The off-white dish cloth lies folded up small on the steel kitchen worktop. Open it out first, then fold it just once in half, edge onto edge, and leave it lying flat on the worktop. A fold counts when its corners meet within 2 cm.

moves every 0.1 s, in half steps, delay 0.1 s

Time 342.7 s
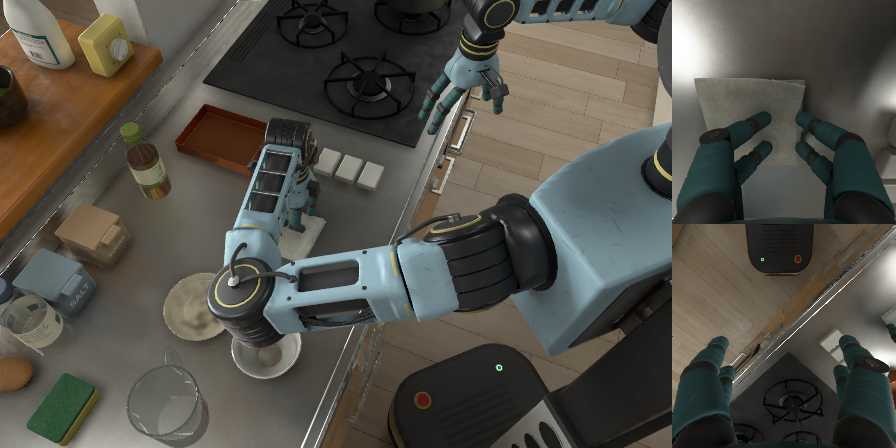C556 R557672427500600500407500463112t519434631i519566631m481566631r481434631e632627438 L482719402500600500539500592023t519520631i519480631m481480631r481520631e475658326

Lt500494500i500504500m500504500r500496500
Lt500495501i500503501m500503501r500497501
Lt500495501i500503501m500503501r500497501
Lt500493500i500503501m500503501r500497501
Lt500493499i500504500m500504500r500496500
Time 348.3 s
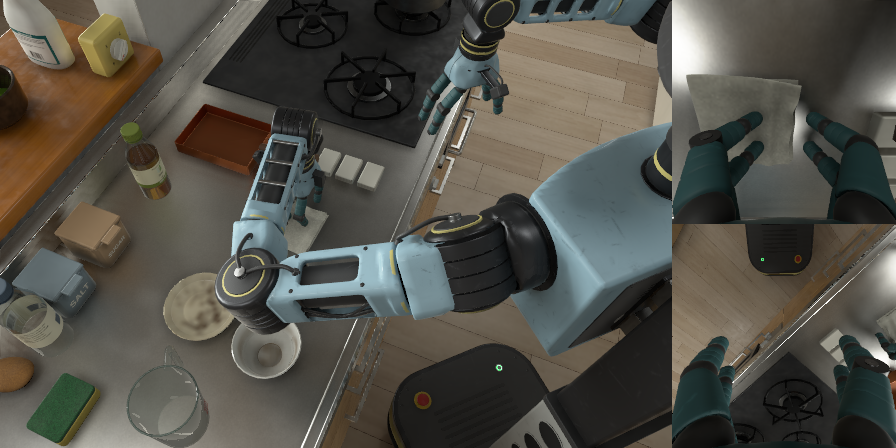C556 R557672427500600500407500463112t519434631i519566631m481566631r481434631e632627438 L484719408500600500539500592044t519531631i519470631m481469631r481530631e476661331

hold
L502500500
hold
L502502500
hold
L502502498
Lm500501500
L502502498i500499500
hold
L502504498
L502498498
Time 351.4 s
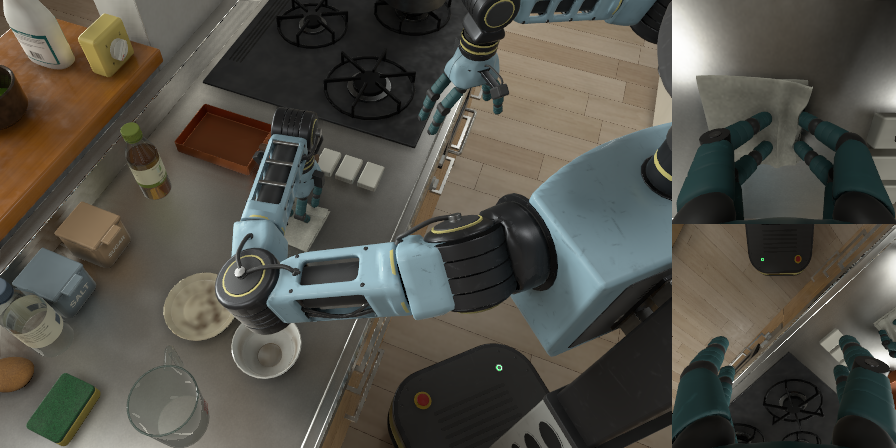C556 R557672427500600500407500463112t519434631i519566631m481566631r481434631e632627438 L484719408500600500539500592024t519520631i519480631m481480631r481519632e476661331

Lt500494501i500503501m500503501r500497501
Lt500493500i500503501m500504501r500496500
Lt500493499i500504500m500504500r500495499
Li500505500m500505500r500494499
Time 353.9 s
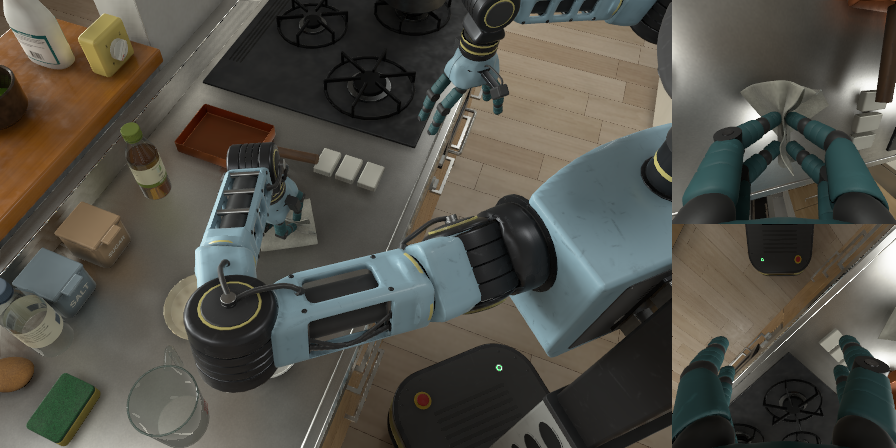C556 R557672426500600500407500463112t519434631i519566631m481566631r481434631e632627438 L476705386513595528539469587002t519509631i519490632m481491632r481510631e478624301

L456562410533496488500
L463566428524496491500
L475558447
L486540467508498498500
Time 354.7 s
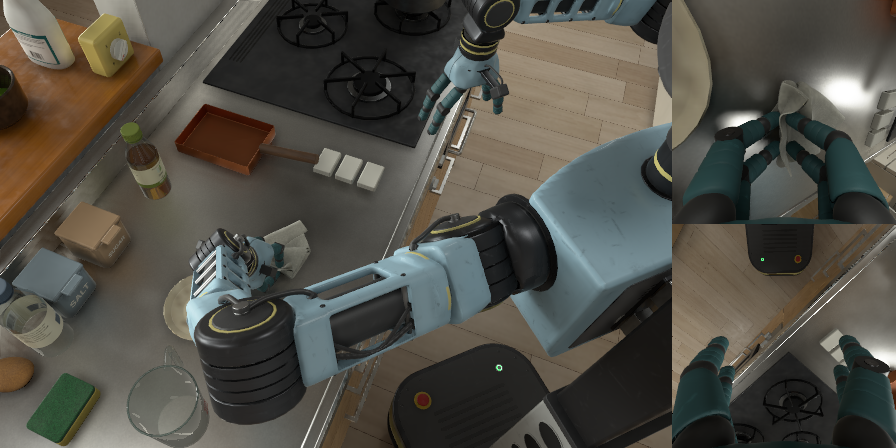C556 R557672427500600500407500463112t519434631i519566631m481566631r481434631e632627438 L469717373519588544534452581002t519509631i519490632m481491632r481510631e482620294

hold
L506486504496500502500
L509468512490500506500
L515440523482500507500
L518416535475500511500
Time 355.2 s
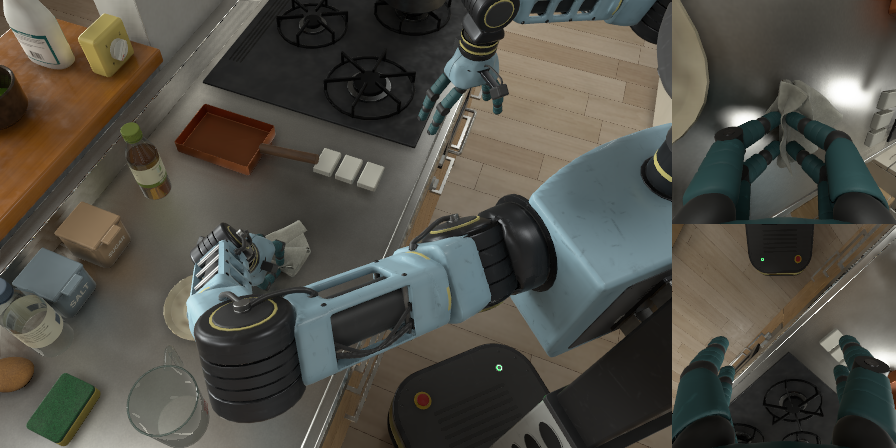C556 R557672427500600500407500463112t519434631i519566631m481566631r481434631e632627438 L470714374517590540535456583002t519509631i519490632m481491632r481510631e482618295

L522402545471500513500
L525400553469500513500
L527402561471500513500
L531404568473500513500
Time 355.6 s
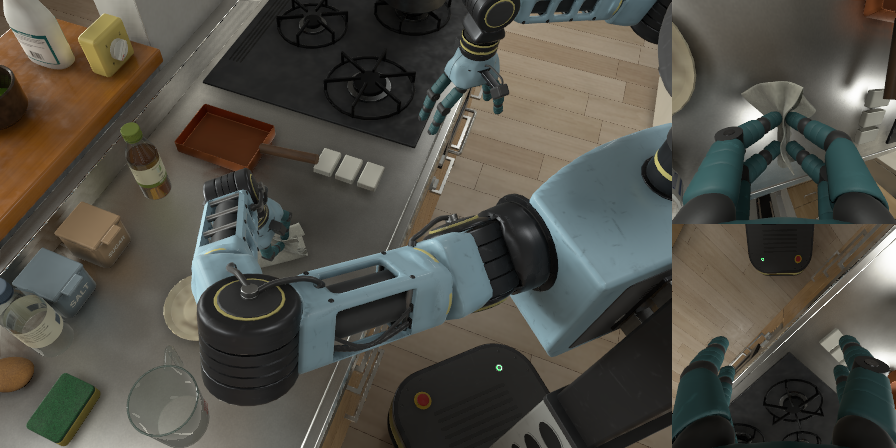C556 R557672427500600500407500463112t519434631i519566631m481566631r481434631e632627438 L473699382512596525538472588002t519509631i519490632m481491632r481510631e481616299

L533406572475500513500
L532410574475500511500e448680592
L530414576477498511500e462718630
L532418580480498509500e480694663
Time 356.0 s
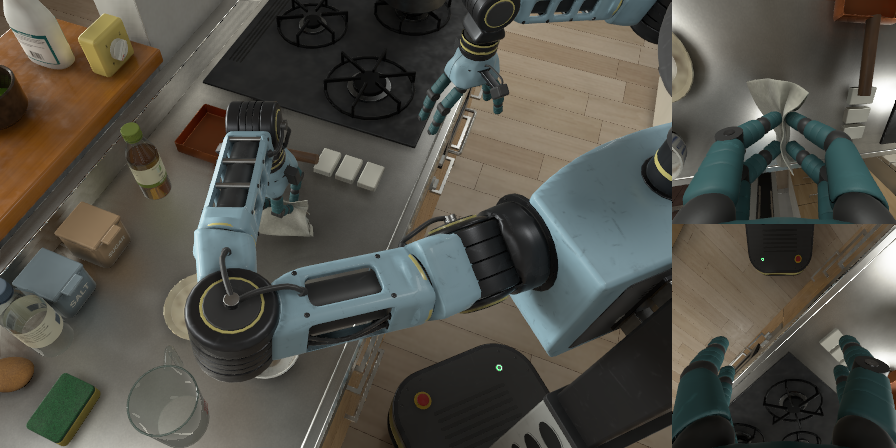C556 R557672427500600500407500463112t519434631i519566631m481566631r481434631e632627438 L478686393506599512540486591002t519509631i519490632m481491632r481510631e474637310

L538426586482498509500e497628678
L546430592484500507500e506552672
L548438588486502507500e507496645
L542446578490502508500e507462612
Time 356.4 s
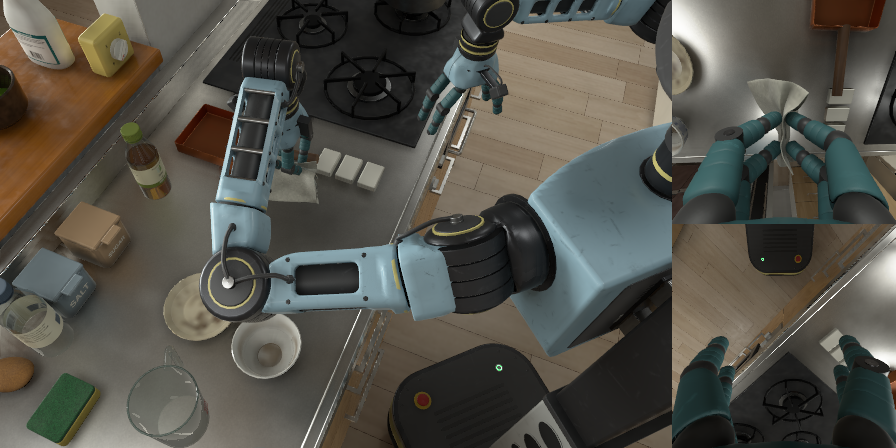C556 R557672427500600500407500463112t519434631i519566631m481566631r481434631e632627438 L483675406503600503538496592002t519509631i519490632m481491632r481510631e473652335

L533458560492502508500e506456580
L524468543e505460554
L515480525
hold
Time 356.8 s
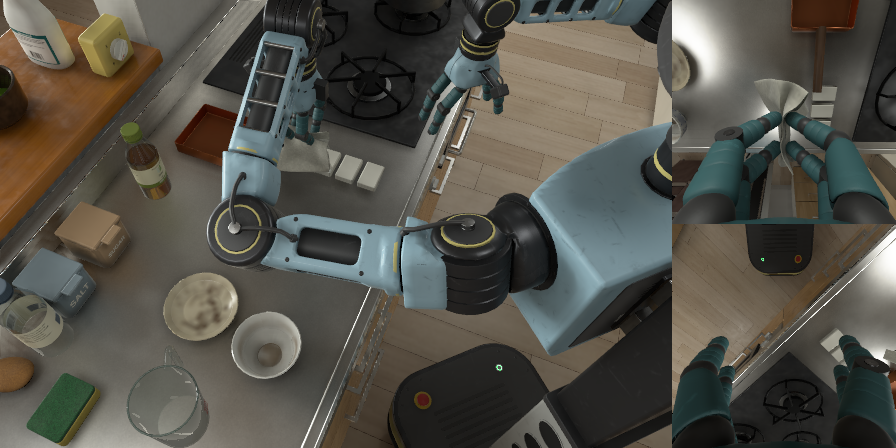C556 R557672427500600500407500463112t519434631i519566631m481566631r481434631e632627438 L487670414500600499539501592002t519509631i519490632m481491632r481510631e474646346

hold
hold
hold
hold
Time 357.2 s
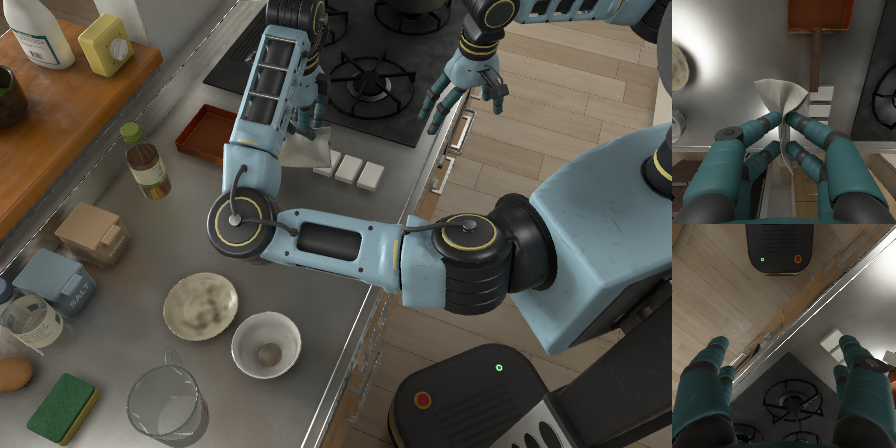C556 R557672427500600500407500463112t519434631i519566631m481566631r481434631e632627438 L487669415500600500539501592002t519509631i519490632m481491632r481510631e474645346

hold
hold
hold
hold
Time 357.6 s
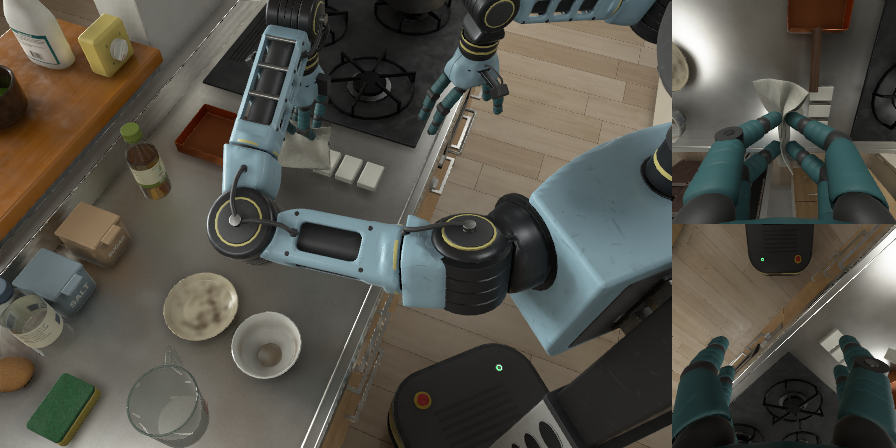C556 R557672427500600500407500463112t519434631i519566631m481566631r481434631e632627438 L487669415500600500539500592002t519509631i519490632m481491632r481510631e474645346

hold
hold
hold
hold
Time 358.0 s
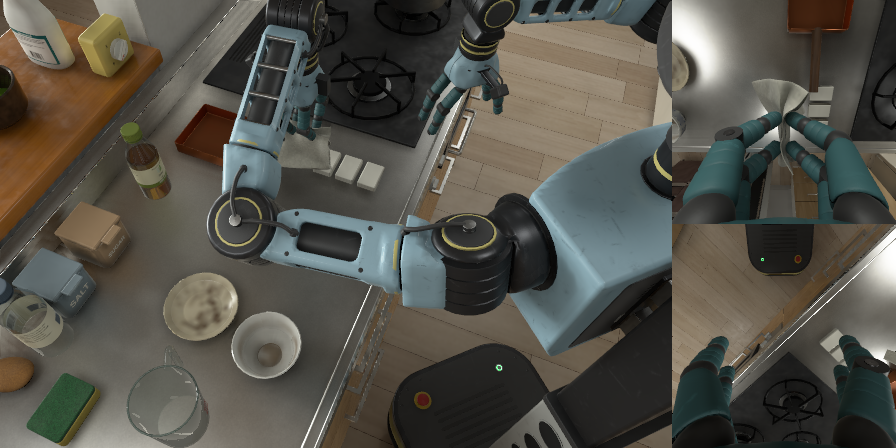C556 R557672427500600500407500463112t519434631i519566631m481566631r481434631e632627438 L487669415500600500539500592002t519509631i519490632m481491632r481510631e474645346

hold
hold
hold
hold
hold
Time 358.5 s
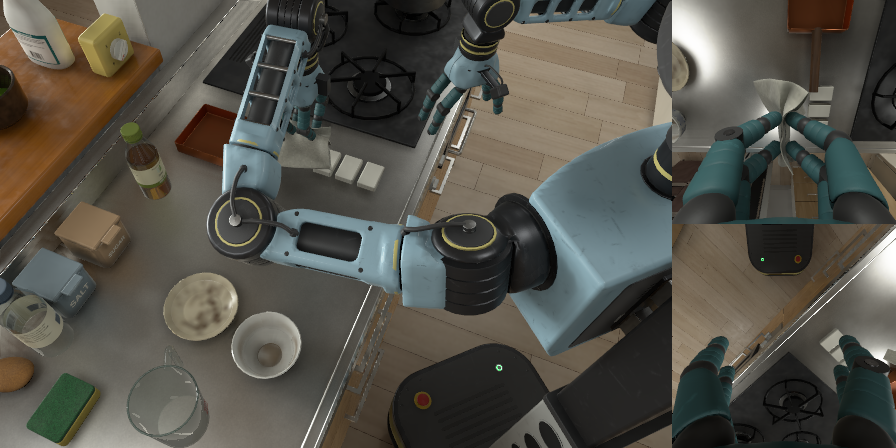C556 R557672427500600500407500463112t519434631i519566631m481566631r481434631e632627438 L487669415500600500539500592002t519509631i519490632m481491632r481510631e474645346

hold
hold
Lt500498499i500503498m500497499r500503499
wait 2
Lm500497500r500504500
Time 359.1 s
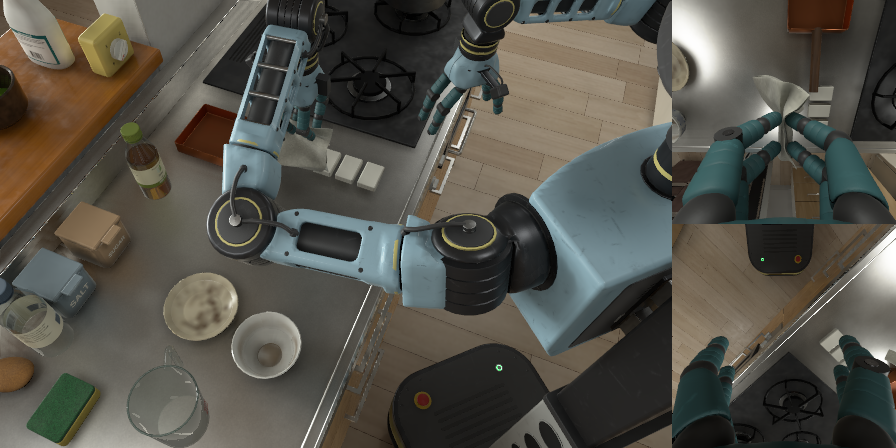C556 R557672427500600500407500463112t519434631i519566631m481566631r481434631e632627438 L487669415500600500539500592002t519508631i519490631m481489631r481512631e474645346

Lm500496500r500505500
Lm500496500
Lm500496500r500505501
Lm500495501
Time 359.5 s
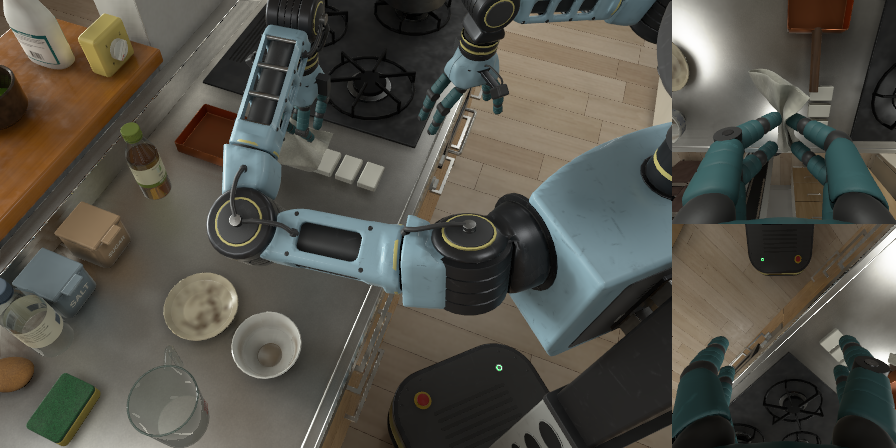C556 R557672427500600500407500463112t519434631i519566631m481566631r481434631e632627438 L487669415500600500539500592002t519508631i519490631m481485631r481517631e474645346

hold
Lm500497500
Lr500501500
hold
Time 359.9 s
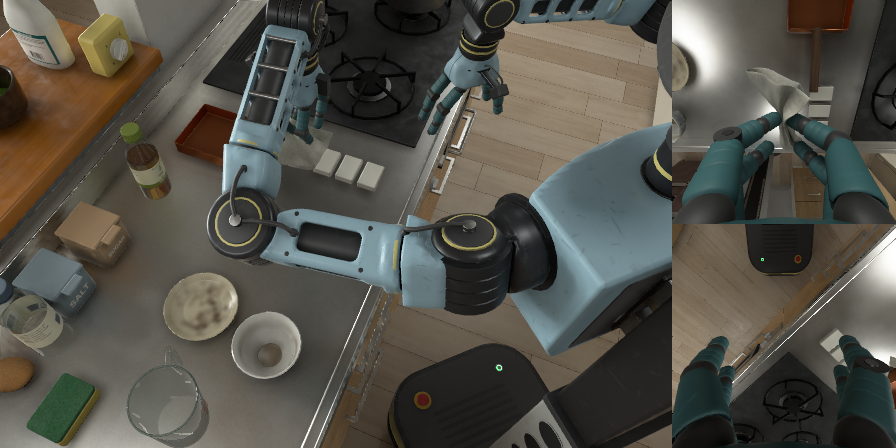C556 R557672427500600500407500463112t519434631i519566631m481566631r481434631e632627438 L487669415500600500539500592002t519508631i519490631m481481631r481519632e474645346

hold
hold
hold
hold
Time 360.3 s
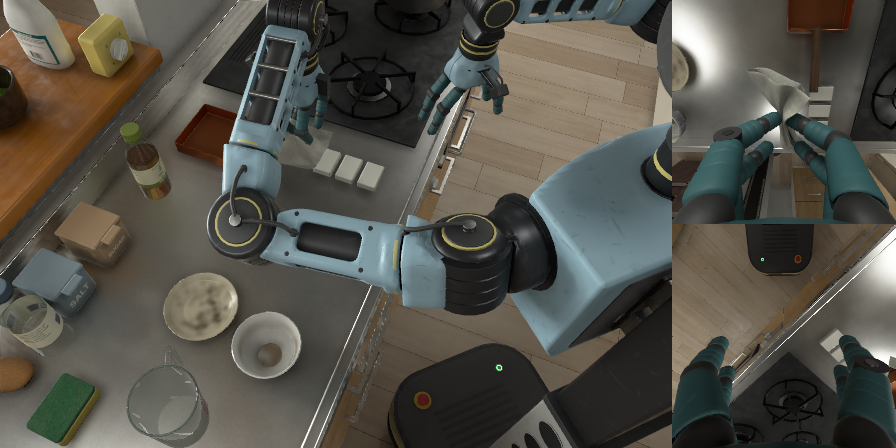C556 R557672427500600500407500463112t519434631i519566631m481566631r481434631e632627438 L487669415500600500539500592002t519508631i519490631m481480631r481520632e474645346

hold
hold
hold
hold
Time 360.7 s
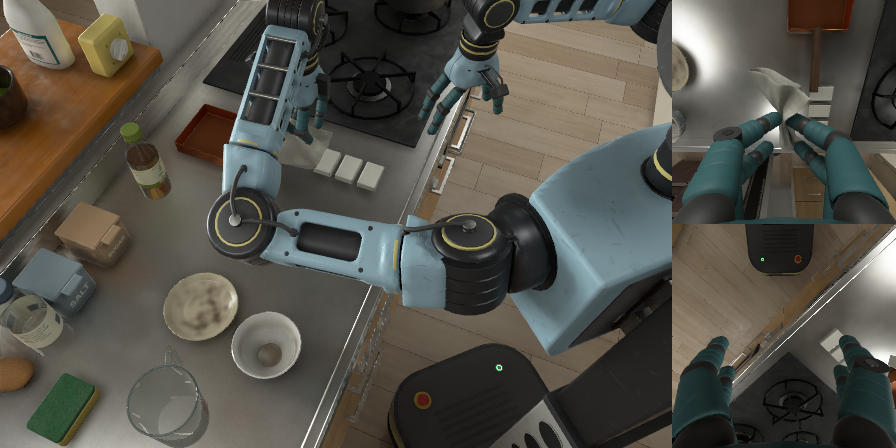C556 R557672427500600500407500463112t519434631i519566631m481566631r481434631e632627438 L487669415500600500539500592002t519508631i519490631m481480631r481520632e474645346

hold
hold
hold
hold
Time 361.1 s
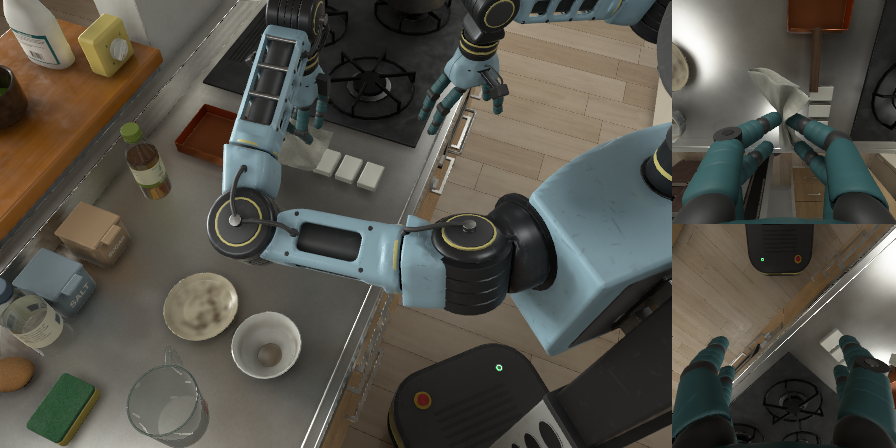C556 R557672427500600500407500463112t519434631i519566631m481566631r481434631e632627438 L487669415500600500539500592002t519508631i519490631m481480631r481520632e474645346

hold
hold
hold
hold
R498502496504496506500t500507500i500493500m500493500r500507500 L506494498500494500500
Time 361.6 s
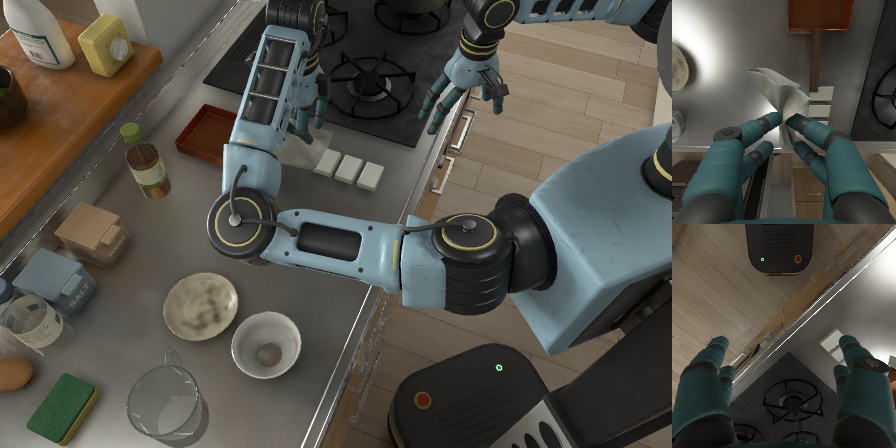C556 R557672427500600500407500463112t519434631i519566631m481566631r481434631e632627438 L487669415500600500539500592002t519508631i519490631m481480631r481520632e474645346

R492504492510492510500t500512500i500488500m500488500r500512500 L510490496500488500500
R485508485515484519500t500511500i500489500m500489500r500511500 L514482495500480500500e500488504
R477510481521478527500t500511499i500489499m500489499r500511499 L518478491500472500500e498482500
R473510477525474531500t500511500i500489500m500489500r500511500 L521474489500468500500e498474502
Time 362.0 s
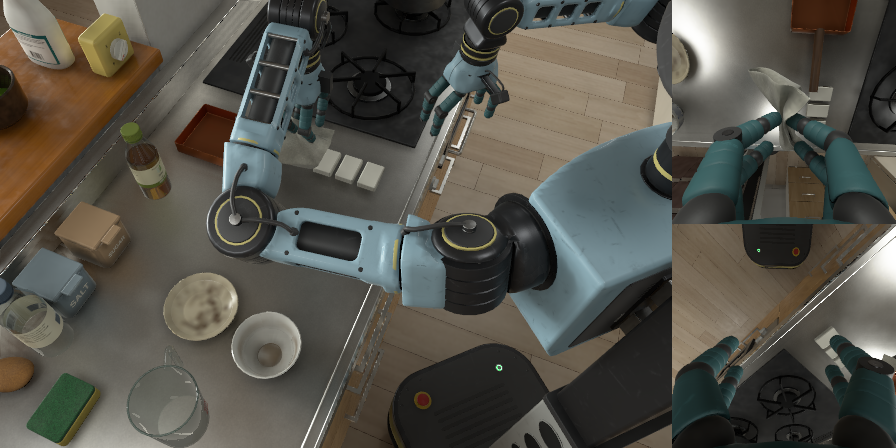C556 R554673425492599506410496457090t519447631i519553631m481553631r481447631e633627438 L488668414500600500531500595002t519508631i519490631m481480631r481520632e474644346

R471512475526472533500t500511500i500489500m500489500r500511500 L523472489500464500500e498476500
R469512474526472535500t500512500i500488500m500488500r500512500 L525472489500464500500e498476500
R469514476526472535500t500512500i500489500m500489500r500511500 L525472489500464500500e500476504
R469514476526472535500t500512500i500489500m500489500r500511500 L525472489500464500500e500480502
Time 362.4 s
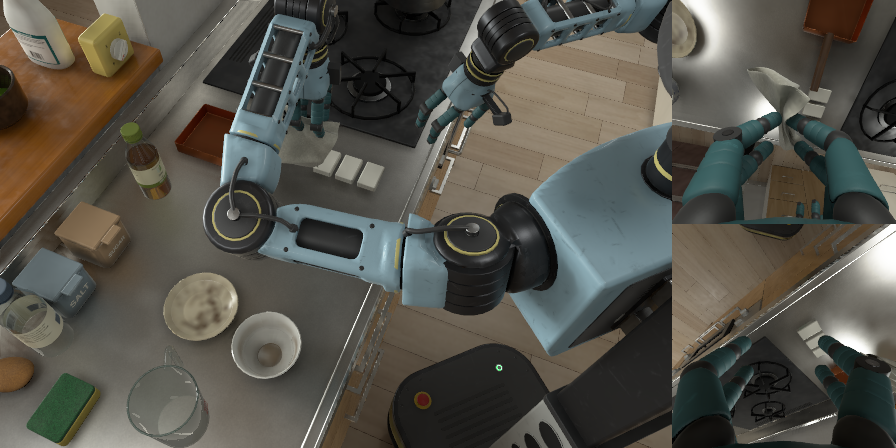C556 R549675422473595518419487443062t519462631i519540631m481540631r481460631e635629439 L491664413500600500513500599002t519508631i519490631m481480631r481520632e474640346

R469512476526472535500t500507500i500488500m500488500r500512500 L523472489500464500500e500476504
R469512474526472535500t500505500i500495500m500495500r500505500 L523472489500464500500e500476502
R469514474526470535500t500504500i500495500m500495500r500505500 L523472489500464500500e500478502
R469514476528470535500t500504499i500495499m500495499r500505499 L523472489500464500500e500478500
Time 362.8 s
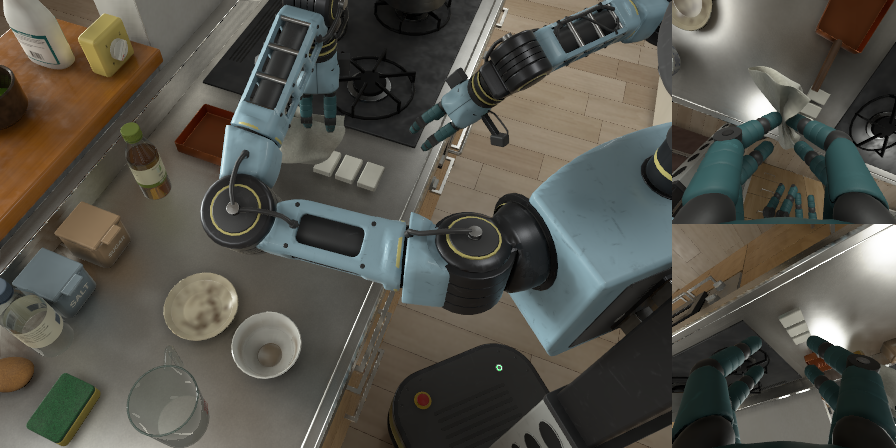C556 R543677419453585525431483429045t519470631i519531631m481531631r481469631e637631439 L494659411500600500493500600001t519508631i519491631m481480631r481520632e473637346

R471514477528470535500t500510497i500484496m500484496r500516496 L524472491500464500500e502474504
R471514477526472535500t500503499i500495499m500495499r500505499 L522472491500464500500e502478504
R469514476526472535500t500498501i500502501m500502501r500498501 L522472491500464498500e502476502
R469514476526472535500 L523472489500464498500e502478502
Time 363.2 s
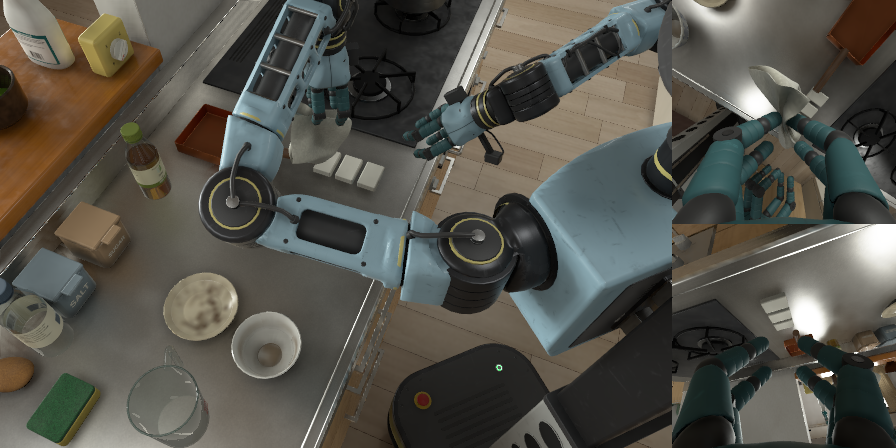C556 R537679416435570528446483417032t519475630i519524630m481524630r481476630e638635440 L498655410500600500474500597001t519508631i519491631m481480631r481520632e474633346

R469516476526472535500 L523472489500464500500e502474500
R469516476526472535500i500502500m500502500r500498500 L525472489500464500500e502476500
R469516478526472535500 L525472489500464500500e504476504
R469516478528470535500 L525472489500464500500e504478504
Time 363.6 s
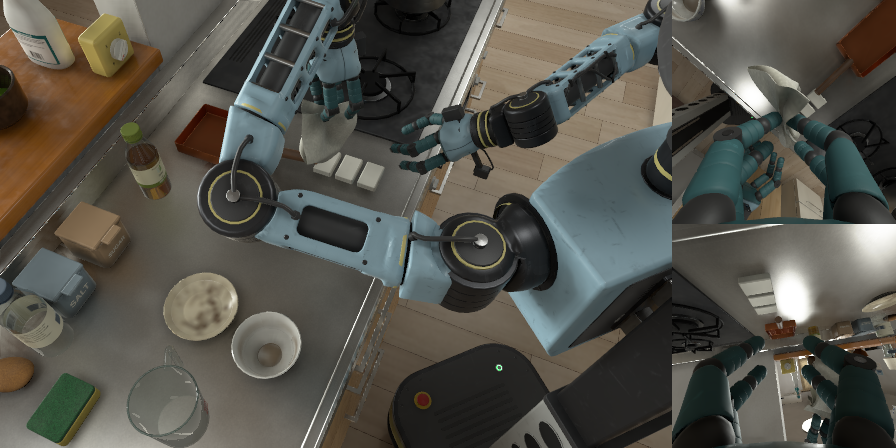C556 R532681412419553526462487408039t519472631i519528631m481528631r481472631e639641440 L501651409500600500456500590001t519508631i519491631m481480631r481520632e474629345

R469516480528472535500 L523472489500464500500e504480504
R471516481526472533500 L523474489500466500500e504478502
R473514483525476531500 L520474491500470500500e504480502
R479512485521480525500 L518480493500474500500e504482502
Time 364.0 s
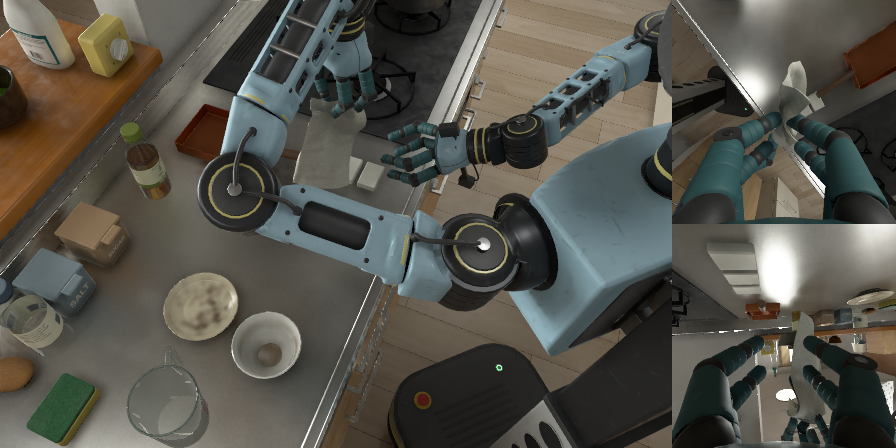C556 R526683409408535519478495403039t519472631i519528631m481528631r481472631e640650439 L504647407500600500440500580001t519508631i519491631m481480631r481520632e474626345

R485510489515484521500 L514484495500480500500
R490506492509490512500
R496504496 L506494496
hold
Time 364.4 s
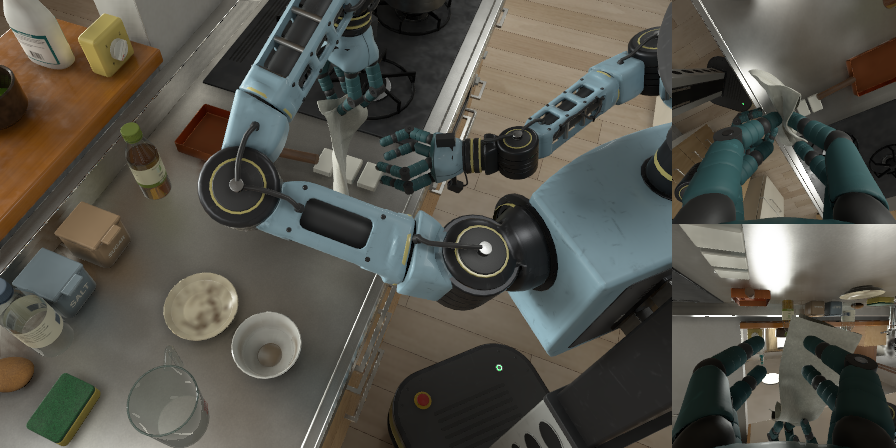C556 R524684408404526515485500401039t519472631i519528631m481528631r481472631e641655438 L505645407500600500434500575001t519508631i519491631m481480631r481520632e475624346

hold
hold
hold
hold
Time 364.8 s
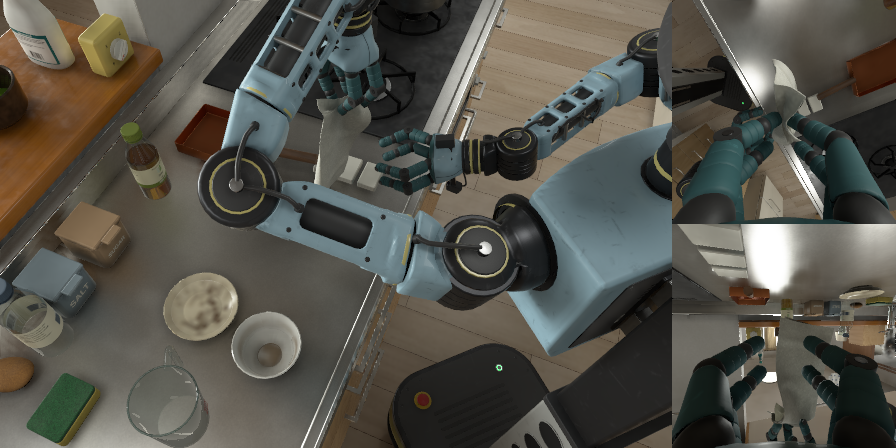C556 R524684407404525515485500401039t519472631i519528631m481528631r481472631e641655438 L505645407500600500433500575001t519508631i519491631m481480631r481520632e475624346

R504498498
R506498498
hold
hold
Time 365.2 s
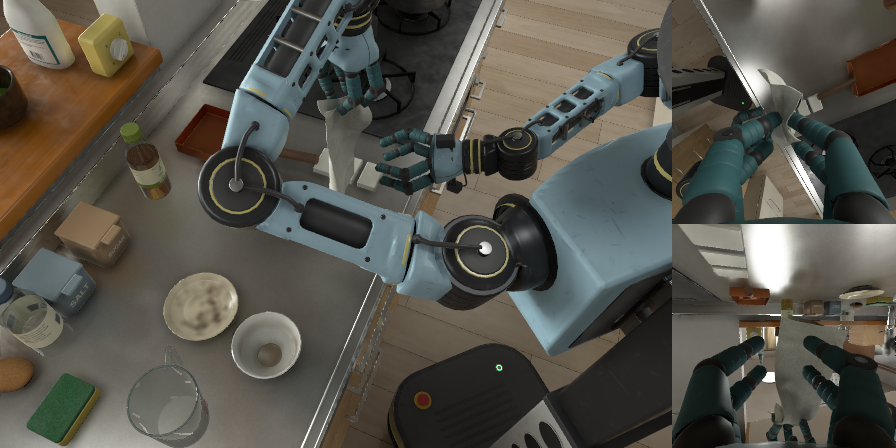C556 R524684407404525515485500401039t519472631i519528631m481528631r481472631e641655438 L505645407500600500433500575001t519508631i519491631m481480631r481520632e475624346

hold
hold
hold
hold
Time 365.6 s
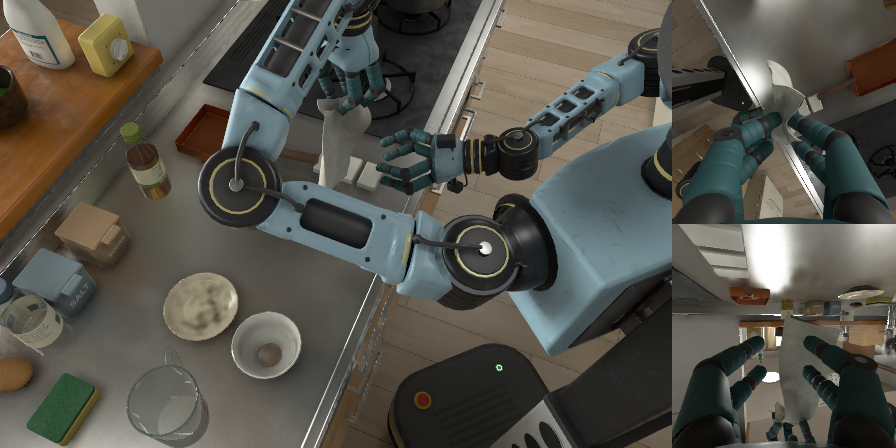C556 R524684407404525515485500401039t519472631i519528631m481528631r481472631e641655438 L505645407500600500433500575001t519508631i519491631m481480631r481520632e475624346

hold
hold
hold
hold
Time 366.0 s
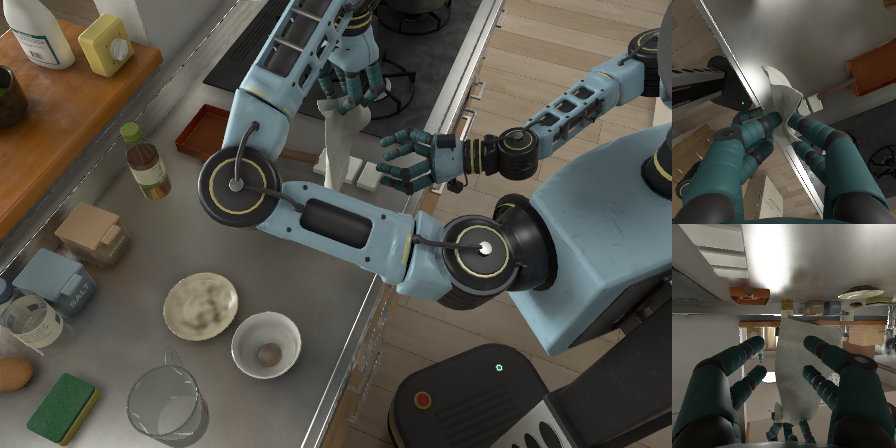C556 R524684407404525515485500401039t519472631i519528631m481528631r481472631e641655438 L505645407500600500433500575001t519508631i519491631m481480631r481520632e475624346

hold
hold
hold
hold
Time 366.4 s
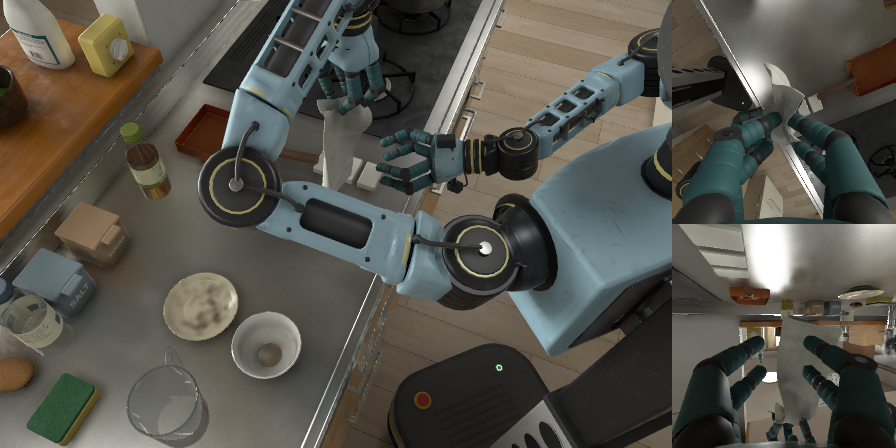C556 R524684407404525515485500401039t519472631i519528631m481528631r481472631e641655438 L505645407500600500433500575001t519508631i519491631m481480631r481520632e475624346

hold
hold
hold
hold
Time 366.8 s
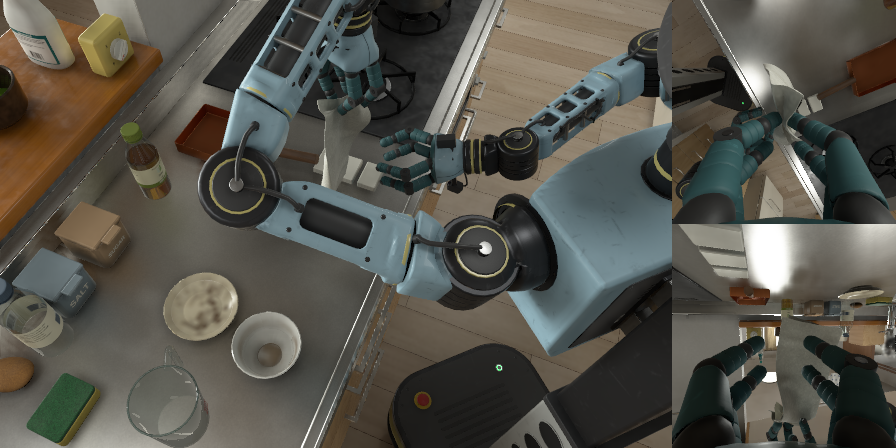C556 R524684407404525515485500401039t519472631i519528631m481528631r481472631e641655438 L505645407500600500433500575001t519508631i519491631m481480631r481520632e475624346

hold
hold
hold
hold
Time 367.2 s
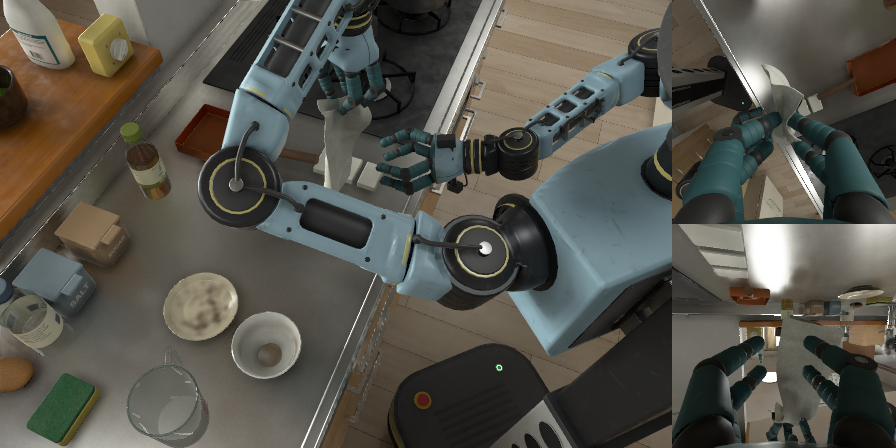C556 R524684407404525515485500401039t519472631i519528631m481528631r481472631e641655438 L505645407500600500433500575001t519508631i519491631m481480631r481520632e475624346

hold
hold
hold
hold
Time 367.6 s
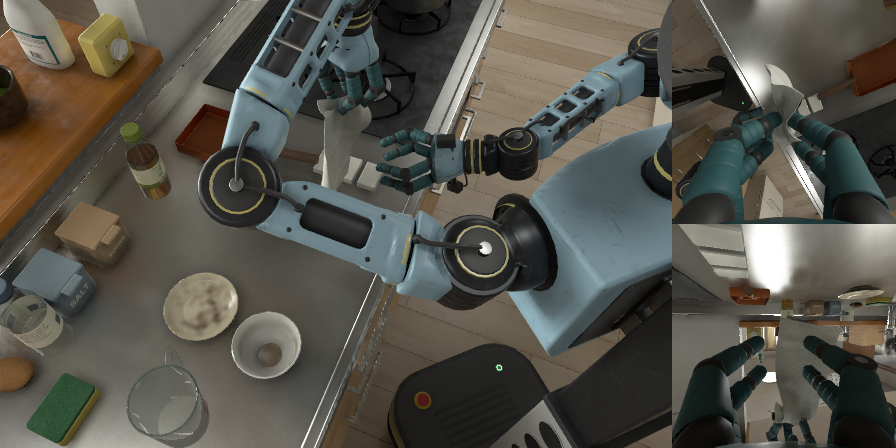C556 R524684407404525515485500401039t519472631i519528631m481528631r481472631e641655438 L505645407500600500433500575001t519508631i519491631m481480631r481520632e475624346

hold
hold
hold
hold
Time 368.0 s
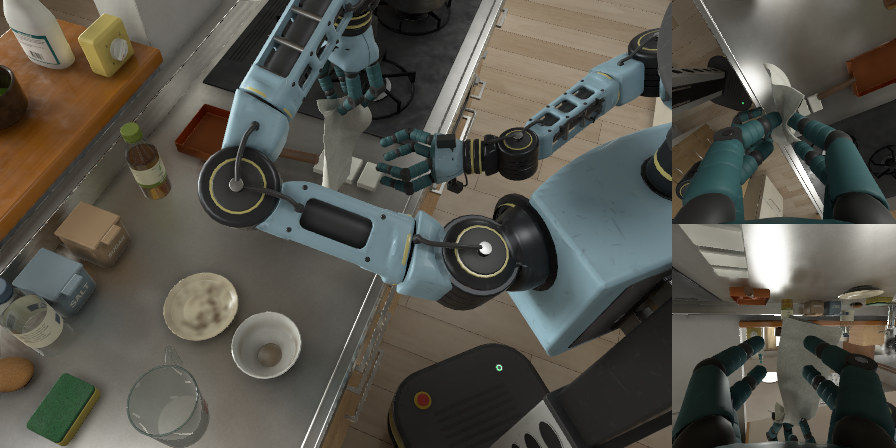C556 R524684407404525515485500401039t519472631i519528631m481528631r481472631e641655438 L505645407500600500433500575001t519508631i519491631m481480631r481520632e475624346

hold
hold
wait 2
L502498500500506500500
L500496500500516500500
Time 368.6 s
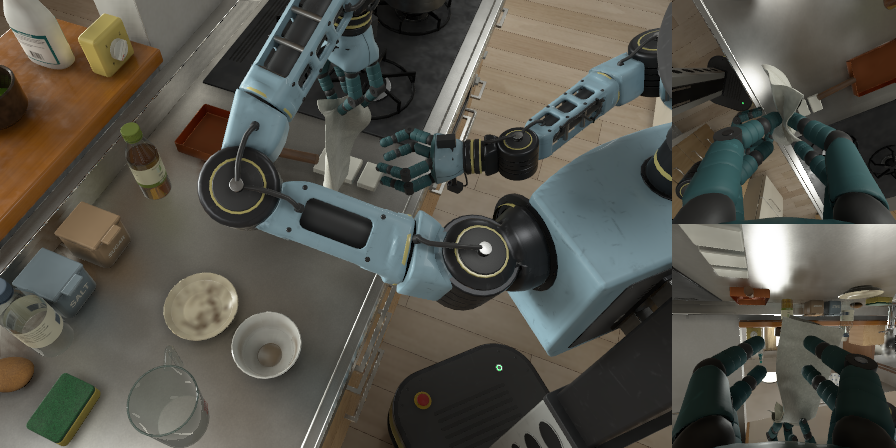C556 R524684407404525515485500401039t519472631i519528631m481528631r481472631e641655438 L505645407500600500434500575001t519508631i519491631m481480631r481520632e475624346

L498494502500528500500
L498494502500538500500e502494502
L498492504500546500500
L496492504500550500500
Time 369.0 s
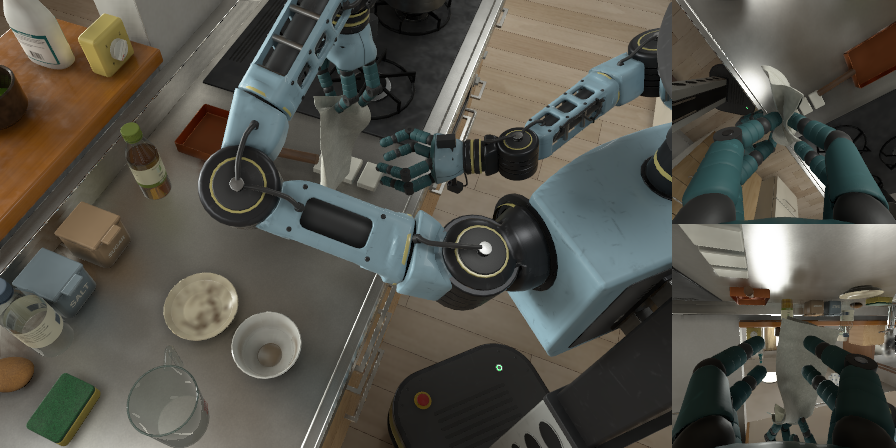C556 R524684407404525515485500401039t519472631i519528631m481528631r481472631e641655438 L504645407500600500448500585001t519508631i519491631m481480631r481520632e475624346

L496492504500550500500e502492502
L496492504500550500500e502492502
L496492504500550500500e502490500
L496492502502550500500e502492500
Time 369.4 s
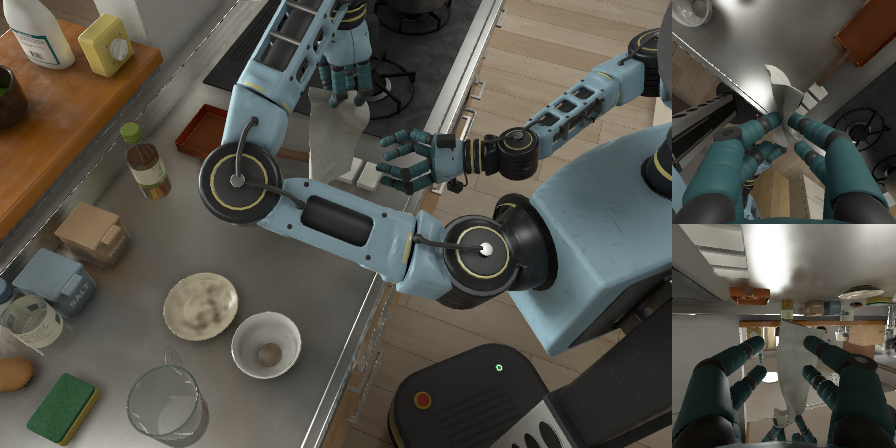C556 R524684407404525515485500401039t519472631i519528631m481528631r481472631e641655438 L503644408501600500472500596001t519508631i519491631m481480631r481520632e475623346

L496492504502552500500e502494502
L494494504502550502500e502494502
L494494504500550502500
L496494504500550502500
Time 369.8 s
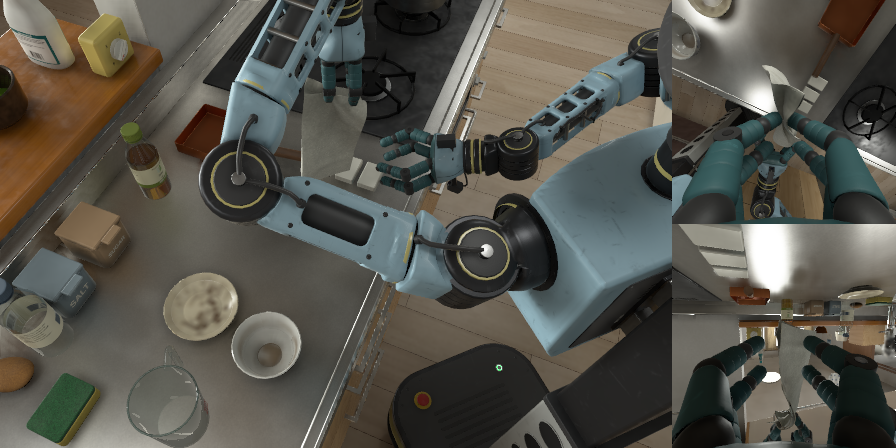C556 R524684407404525515485500401039t519472631i519528631m481528631r481472631e641655438 L502643409500600500496500600001t519508631i519491631m481480631r481520632e475622346

L496492502500550500500e502494502
L496492504500552500500e502494502
L496492504500552500500e502490500
L496492504500552500500e502492500
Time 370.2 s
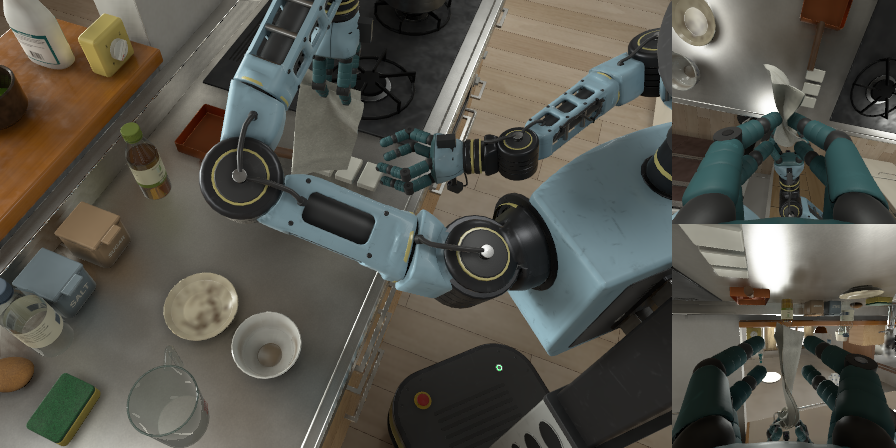C556 R524684407404525515485500401039t519472631i519528631m481528631r481472631e641655438 L501642410500600500527500596001t519508631i519491631m481480631r481520632e475621346

L496492504500550500500e502492500
L496492504500550500500e502494500
L496492502500546500500e502492498
L496494502500542500500e504486498
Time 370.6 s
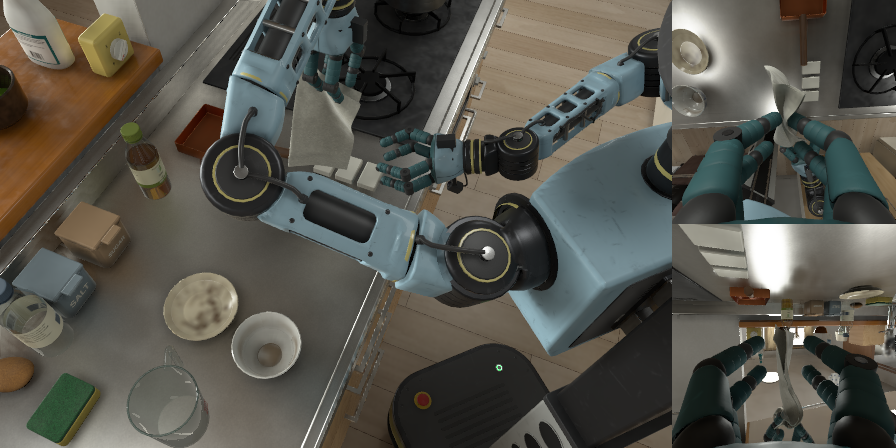C556 R524684407404525515485500401039t519472631i519528631m481528631r481472631e641655438 L500641410501600500551500586001t519508631i519491631m481480631r481520632e476620346

L498494502502534502500
L500494502502526500500e502486494
hold
L502498498500508500500
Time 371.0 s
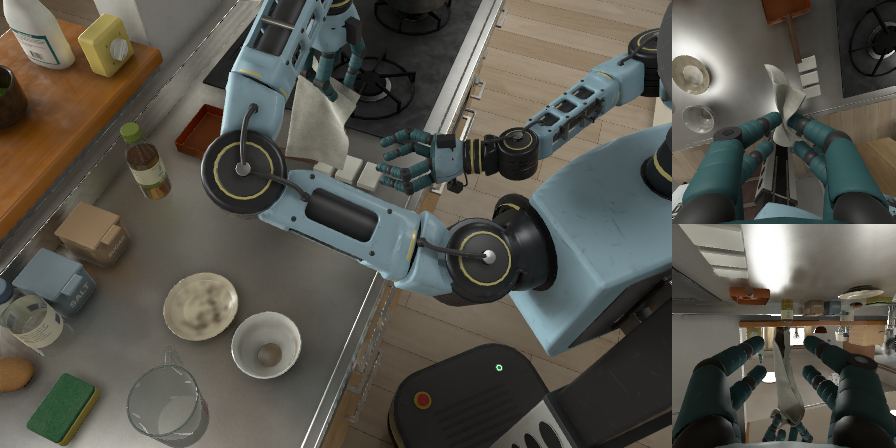C556 R524684407404525515485500401039t519472631i519528631m481528631r481472631e641655438 L499640411501600500564500577001t519508631i519491631m481480631r481520632e476617345

L502498498
hold
hold
hold
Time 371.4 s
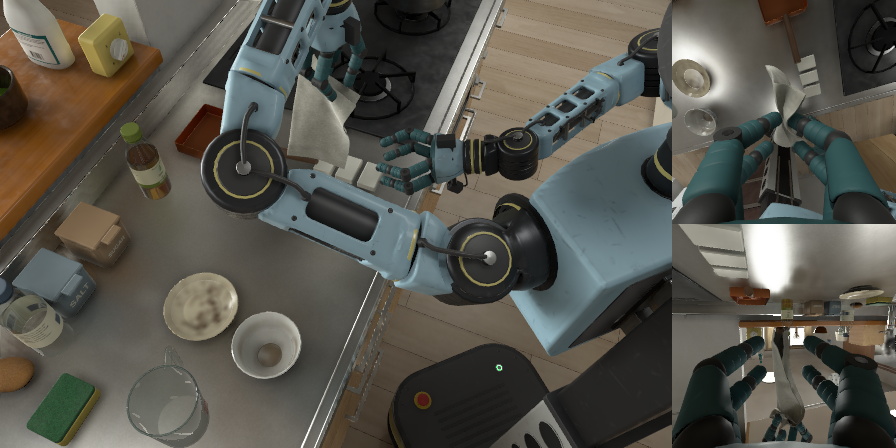C556 R524684407404525515485500401039t519472631i519528631m481528631r481472631e641655438 L499640411500600500565500576001t519508631i519491631m481480631r481520632e476617345

hold
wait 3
R490506494500504502500
R477512487502508504500
R459522478502512504500
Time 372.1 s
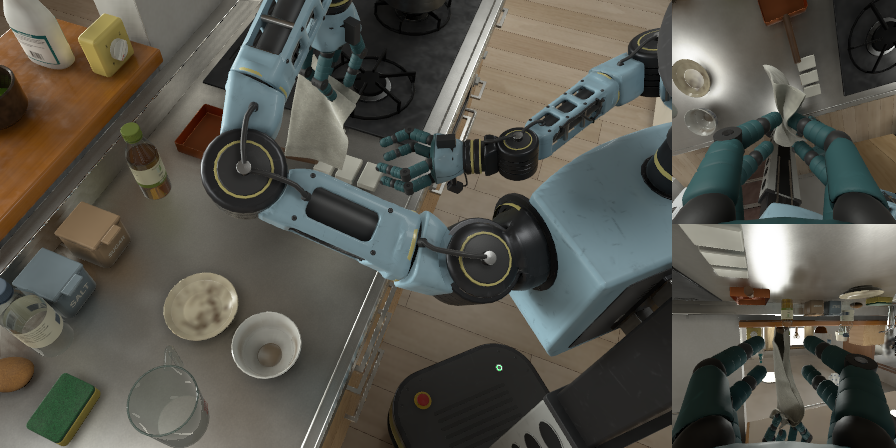C556 R523685407404525515484500401039t519472631i519528631m481528631r481472631e639657437 L499640411500600500565500576001t519508631i519491631m481480631r481520632e476617345

R447528471502516506500
R439534469502518506500
R437532469502520506500
R441524479502516506500e430534457
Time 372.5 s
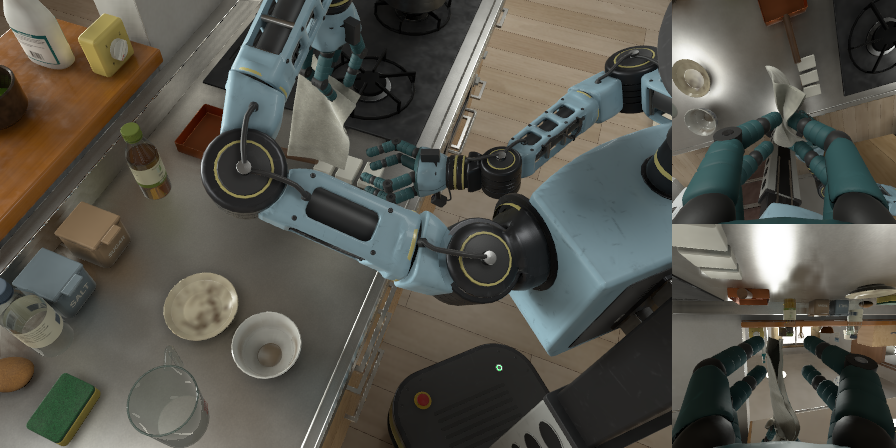C556 R515689404405522523476500403039t519472631i519528631m481528631r481472631e628665431 L499640411500600500565500576001t519508631i519491631m481480631r481520632e476617345

R448514489
R456506502
R462502508
R467500510
